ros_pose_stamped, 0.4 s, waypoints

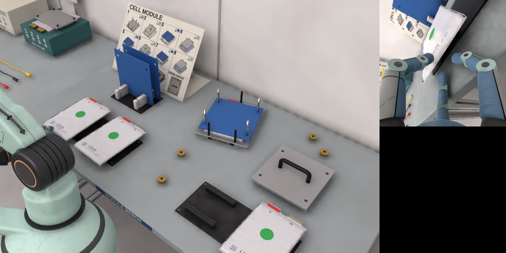R 288 183 29, 84 -50 -21, -18 10 -98, 36, tips 0 -26 147, 22 13 146, -22 13 146. Base. Camera -670 -507 991, 74 13 -66, 16 -99 -2
pose: {position: {x: 0.2875, y: 0.1831, z: 0.0286}, orientation: {x: -0.386, y: 0.675, z: -0.547, w: 0.312}}
gripper: {position: 0.0356}
thumb: {thumb_x: 0.0000, thumb_y: -0.0257, thumb_z: 0.1466}
index: {index_x: 0.0223, index_y: 0.0127, index_z: 0.1465}
middle: {middle_x: -0.0223, middle_y: 0.0132, middle_z: 0.1464}
base: {forward: 0.0000, left: 0.0000, turn_left: 0.000}

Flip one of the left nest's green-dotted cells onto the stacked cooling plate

pose: {position: {x: 0.3294, y: 0.1555, z: 0.0284}, orientation: {x: -0.386, y: 0.675, z: -0.547, w: 0.312}}
gripper: {position: 0.0353}
thumb: {thumb_x: 0.0000, thumb_y: -0.0255, thumb_z: 0.1464}
index: {index_x: 0.0221, index_y: 0.0129, index_z: 0.1465}
middle: {middle_x: -0.0223, middle_y: 0.0133, middle_z: 0.1464}
base: {forward: 0.0001, left: 0.0000, turn_left: 0.000}
